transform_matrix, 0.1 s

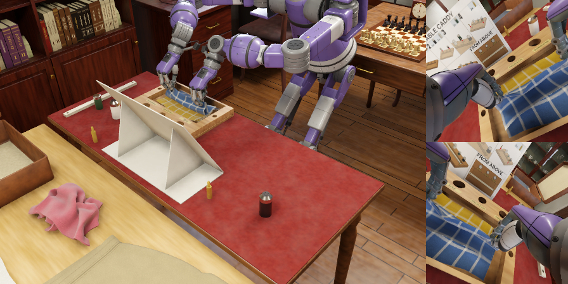R 574 -267 71, -1 0 -100, 100 0 -1, 0, tips 15 36 124, 24 48 125, 7 48 125, -10 43 56. L 577 -90 72, -1 0 -100, -100 1 1, 0, tips 15 -39 123, 23 -51 125, 6 -51 125, -10 -43 56. Base. Camera 1540 994 935, -55 -59 -59, -70 71 -5
right matrix: 0.004 1.000 -0.007 0.574 1.000 -0.004 0.001 -0.267 0.001 -0.007 -1.000 0.071; gripper: 0.000; thumb: 0.015 0.036 0.124; index: 0.024 0.048 0.125; middle: 0.007 0.048 0.125; ring: -0.010 0.043 0.056
left matrix: -0.006 -1.000 -0.012 0.577 -1.000 0.006 0.001 -0.090 -0.001 0.012 -1.000 0.072; gripper: 0.000; thumb: 0.015 -0.039 0.123; index: 0.023 -0.051 0.125; middle: 0.006 -0.051 0.125; ring: -0.010 -0.043 0.056
base: 0.000 0.000 0.000

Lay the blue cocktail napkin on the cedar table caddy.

right matrix: 0.005 1.000 -0.002 0.590 1.000 -0.005 0.001 -0.268 0.001 -0.002 -1.000 0.052; thumb: 0.016 0.042 0.122; index: 0.022 0.043 0.123; middle: 0.006 0.045 0.123; ring: -0.010 0.043 0.057
left matrix: -0.006 -1.000 -0.007 0.592 -1.000 0.006 -0.001 -0.088 0.001 0.007 -1.000 0.053; thumb: 0.016 -0.044 0.121; index: 0.022 -0.049 0.124; middle: 0.006 -0.047 0.123
